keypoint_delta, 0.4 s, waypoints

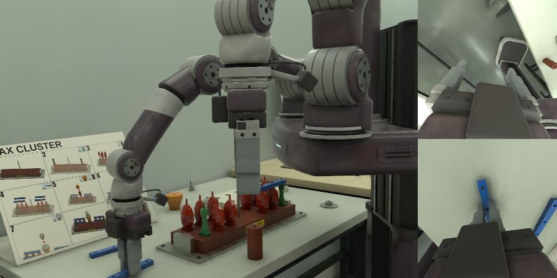R -181 385 913, 0 100 1, -79 0 61, 15. L 49 129 608, -1 100 1, 3 -1 100, 94. Base. Camera 1222, 0 12 99, 100 3 0

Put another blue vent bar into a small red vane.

R521427516486499509510499491 L500500500 B500500500
